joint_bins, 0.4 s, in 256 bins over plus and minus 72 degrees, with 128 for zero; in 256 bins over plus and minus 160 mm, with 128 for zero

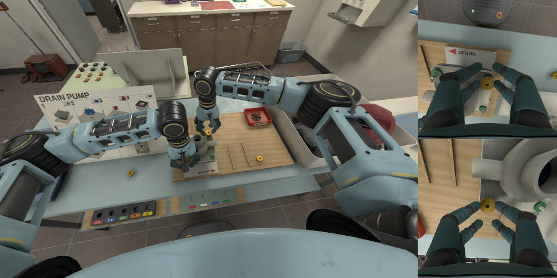R joints 86 23 -92 85 87 -86 -35, 505 -64 122, 0 0 -100, -11 99 0, 22, tips 18 -19 133, 19 19 133, -19 16 131, -19 -16 131. L joints 74 28 -82 117 77 -96 3, 364 37 122, 0 0 -100, -11 99 0, 16, tips 19 16 132, 19 -16 131, -19 -20 132, -19 19 132. Torso joints 714. Base. Head -9 54. Camera 126 -11 584, 57 -9 -82, -15 -99 0

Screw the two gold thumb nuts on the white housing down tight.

128 128 128 128 128 128 131 10 128 143 116 128 103 109 128 104 111 128 152 111 128 128 128 128 128 128 124 0 128 114 119 128 151 111 128 151 111 128 104 111 128 128 128 128 128 128
